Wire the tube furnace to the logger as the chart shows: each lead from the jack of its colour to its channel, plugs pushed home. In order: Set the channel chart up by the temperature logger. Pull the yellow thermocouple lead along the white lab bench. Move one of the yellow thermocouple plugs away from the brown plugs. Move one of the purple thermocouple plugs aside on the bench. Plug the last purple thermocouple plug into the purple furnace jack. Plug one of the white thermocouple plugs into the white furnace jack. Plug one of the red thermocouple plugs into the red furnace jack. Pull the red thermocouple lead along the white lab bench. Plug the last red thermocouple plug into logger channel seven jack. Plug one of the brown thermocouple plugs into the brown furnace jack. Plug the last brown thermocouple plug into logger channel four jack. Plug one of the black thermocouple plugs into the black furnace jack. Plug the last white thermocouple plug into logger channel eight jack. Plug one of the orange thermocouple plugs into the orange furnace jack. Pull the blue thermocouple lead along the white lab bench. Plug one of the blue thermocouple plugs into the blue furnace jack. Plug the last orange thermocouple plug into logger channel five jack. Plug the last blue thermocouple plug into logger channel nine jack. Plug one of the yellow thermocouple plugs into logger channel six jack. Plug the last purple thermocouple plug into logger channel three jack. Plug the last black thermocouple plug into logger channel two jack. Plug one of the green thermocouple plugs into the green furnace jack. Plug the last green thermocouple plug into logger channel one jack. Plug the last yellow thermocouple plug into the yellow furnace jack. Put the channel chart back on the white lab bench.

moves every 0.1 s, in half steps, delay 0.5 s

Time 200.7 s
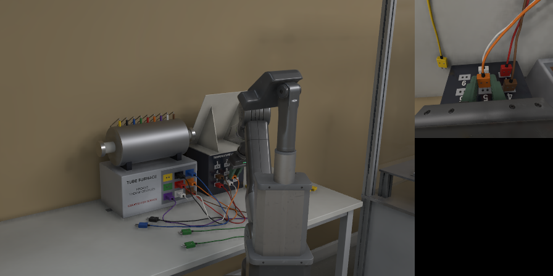C515 R530674736471586541419501442024e540578630

R503492500492500497500
R501494498495500497500
hold
hold
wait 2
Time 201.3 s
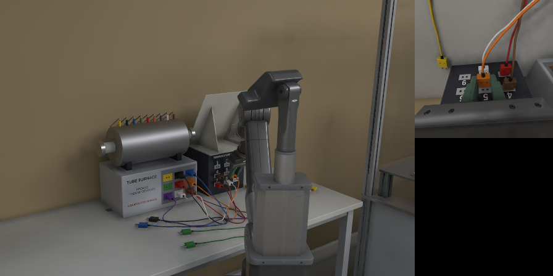C515 R530673736473588538419500442024e540579631

R500500500498500499500
hold
R498500503
R498500503
R497500505
R494498505
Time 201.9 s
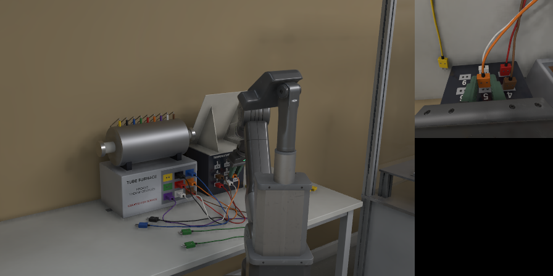C515 R530673736473589537419500442024e539579631

R494498505
R495498506
hold
hold
